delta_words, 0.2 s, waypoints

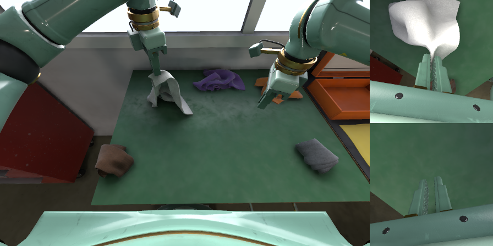R 237 309 272, 0 100 0, 42 0 91, 12. L -88 257 359, 1 100 0, 47 0 -88, 6. Base. Head 0 57. Camera 1280, 0 84 54, 100 0 0

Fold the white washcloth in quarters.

L right 11 up 25 near 26 tipnear 1 cw 6 open 2 B500500500 E501500
